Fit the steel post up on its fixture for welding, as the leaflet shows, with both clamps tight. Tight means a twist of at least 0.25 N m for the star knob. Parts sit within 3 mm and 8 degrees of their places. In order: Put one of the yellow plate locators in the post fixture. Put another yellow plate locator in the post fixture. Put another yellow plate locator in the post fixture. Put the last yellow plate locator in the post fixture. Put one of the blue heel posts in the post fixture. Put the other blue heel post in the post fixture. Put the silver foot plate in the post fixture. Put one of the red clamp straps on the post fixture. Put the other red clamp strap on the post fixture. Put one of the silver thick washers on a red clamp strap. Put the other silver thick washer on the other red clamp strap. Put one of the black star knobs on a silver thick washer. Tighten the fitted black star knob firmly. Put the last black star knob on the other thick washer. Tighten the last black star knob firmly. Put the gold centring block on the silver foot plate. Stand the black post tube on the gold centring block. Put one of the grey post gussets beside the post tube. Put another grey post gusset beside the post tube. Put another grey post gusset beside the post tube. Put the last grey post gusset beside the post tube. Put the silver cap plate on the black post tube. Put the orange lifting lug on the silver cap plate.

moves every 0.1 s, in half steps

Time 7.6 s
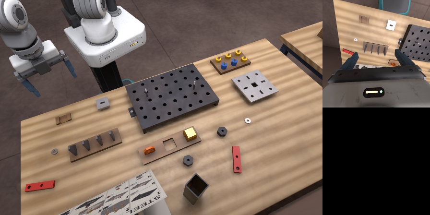C556 R413613351499600500581501558110e417510431

hold
R500488500
R500470500
R500464500
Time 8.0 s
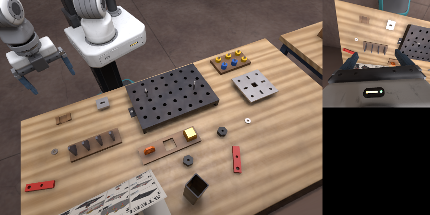C556 R413609351499600500581501558110e417510433

R500476500
R500492500
R500502500
R499504502
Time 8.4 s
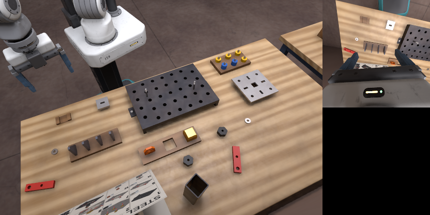C556 R413607351499600500581501558110e417509434

R500504500
hold
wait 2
B500500501
B500500507
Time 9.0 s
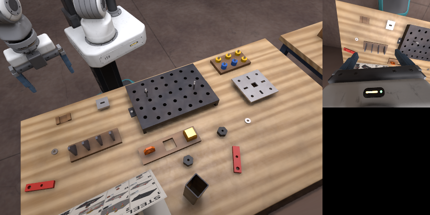C556 R413608351499600500581501558110e417510434

B500500518
B500500533
R502500501 B500500549
B500500563
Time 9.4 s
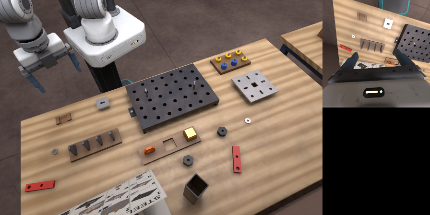C556 R421608351499600500577501564110e419510434

B500501576
R500500500 B500501588
B500502599
R502500501 B500502610
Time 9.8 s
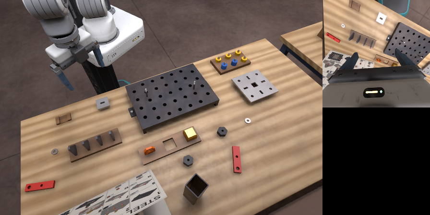C556 R441608355499600500565501576110e424510436

R501500501 B501503615
R504500502500498500500 B501503616
B500503617
B501506613
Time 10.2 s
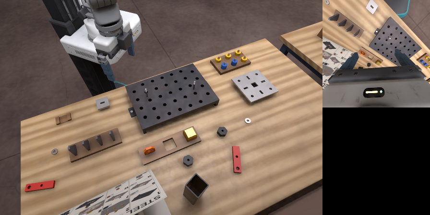C556 R468608365500600500543500590110e432510440

B501507600
B499504591
B501507581
B502509563
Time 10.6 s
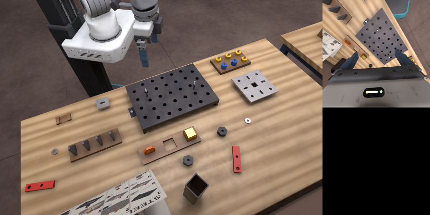C556 R489608379499600500525501597110e438510445

R506502504 B500507548
R490500491 B499507537
R497500497500502500500 B499509522
B504509513
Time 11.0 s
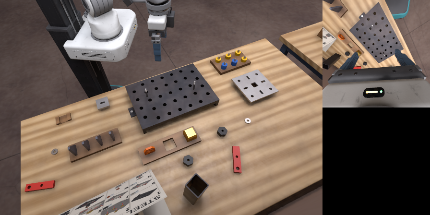C556 R496608384499600499518501598110e441510447

R495500497 B515509509
B527509499
B532506486
B530505482
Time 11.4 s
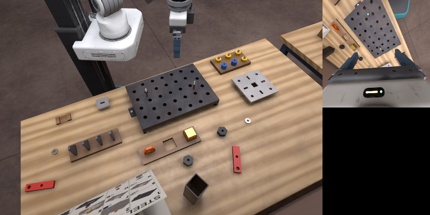C556 R511608387499600499514501599110e452510448

B522505481
B511505480
B502505477
B499504474
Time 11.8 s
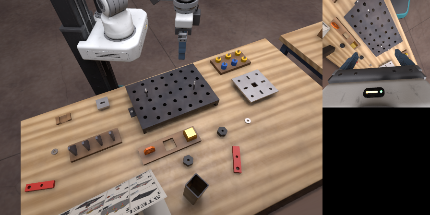C556 R513608384499600499517501599110e458510447

B499503469
B499503459
R499500498 B499503447
B499503436
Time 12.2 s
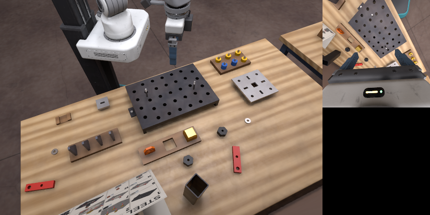C556 R506608378499600499525501597110e457510445

R497500499 B501502425
B501502414
B502502404
R498498501 B502501395
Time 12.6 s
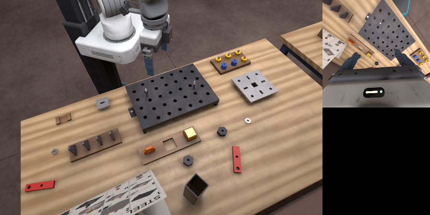C556 R490608366499600499540501592110e453510441

R499500498 B503499388
R500502496500502500500 B502500381
B503499380
B505496384
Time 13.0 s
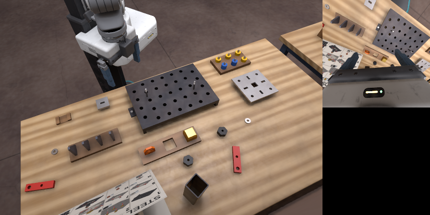C556 R464607354499600499562501578110e447510436

B504497383
B502499387
B506494394
B506493402
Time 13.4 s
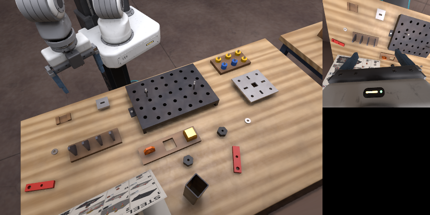C556 R435608346499600500580501560110e438509431

B502498411
B501496416
B503491429
R498510486 B501493437
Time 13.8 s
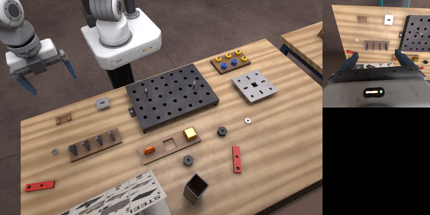C556 R413609346499600501590500544110e433510429

B500494443
B501491455
B500491465
R501502496500498500500 B499492475
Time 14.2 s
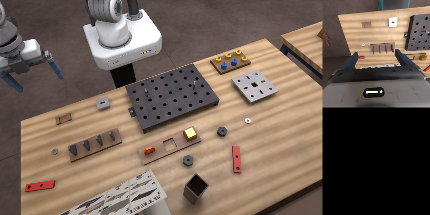C556 R404608349499600501594501535110e429510429

hold
R502500499
hold
hold
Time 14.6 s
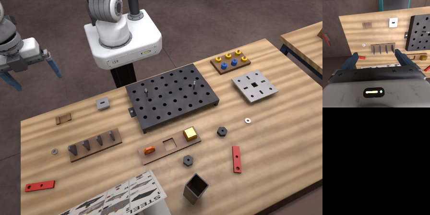C556 R403608350499600500594501535110e429510429

hold
hold
hold
hold
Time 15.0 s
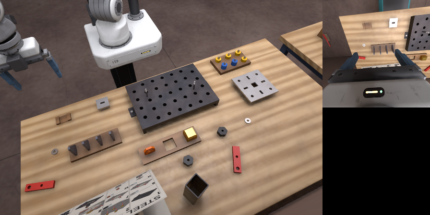C556 R403608350499600500594501535110e429510429

hold
R500502500 B500500500
R500508500e500510500
R500520500e500520500
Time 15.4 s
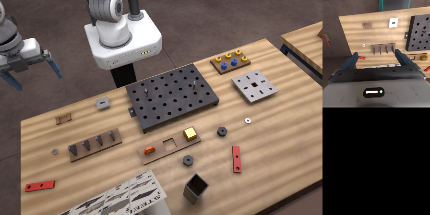C556 R403610350499600500594501535110e429510429

R500530500e500532500
R500540500e500538500
R500548500e499542498
R500550500e499542496
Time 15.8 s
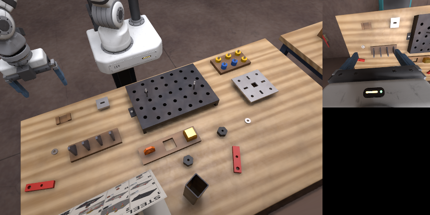C556 R403619350499600500594501535110e429518429

R500544500e501542498
R500540500e500542500
R500540500e500542500
R500542500e500542500
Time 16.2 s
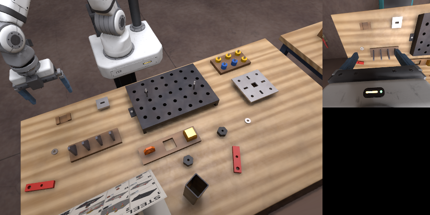C556 R403628350499600500594501535110e429527428

R500542500e500542500
R500540500e500542500
R500540500e500542500
R500542500e500542500
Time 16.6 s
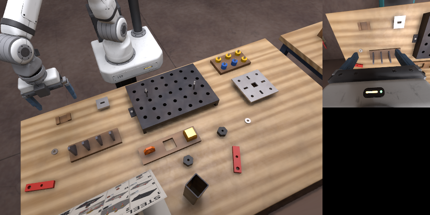C556 R403637350499600500594501535110e429536428

R500542500e500542500
R500542500e500542500
R500540500e500542500
R500540500e500542500
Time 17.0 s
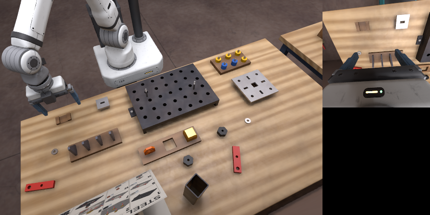C556 R403646350499600500594501535110e429545428

R500540500e499542502
R500542500e500542500
R500542500e500542500
R500538500e501542502
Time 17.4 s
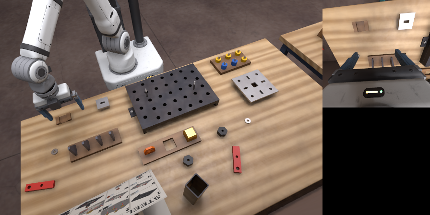C556 R403655350499600500594501535110e429554428

R500528500e502540507
R500518500e501528504
hold
hold
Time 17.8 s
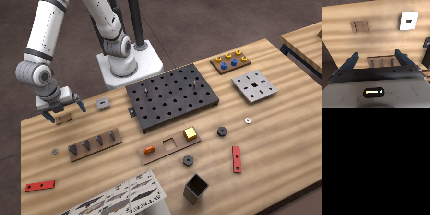C556 R403658350499600500594501535110e429560429

hold
hold
E502499
E519495
E546488
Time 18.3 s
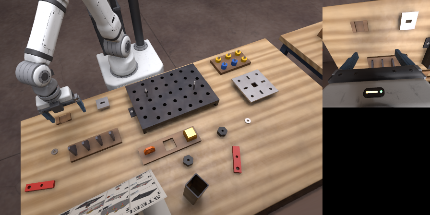C556 R403659350499600500594501535110e429560429

E571482
E578480
E562484
hold
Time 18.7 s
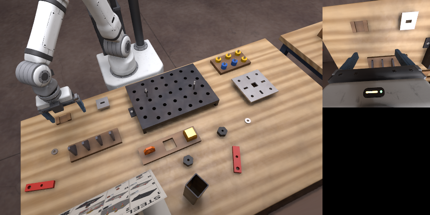C556 R403659350499600500594501535110e429560429

hold
hold
hold
hold
hold
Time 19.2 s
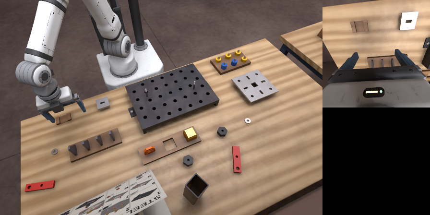C556 R403659350499600500594501535110e429560429

R500496500
R499480502
R503460502500498500500
R517444508500496500500
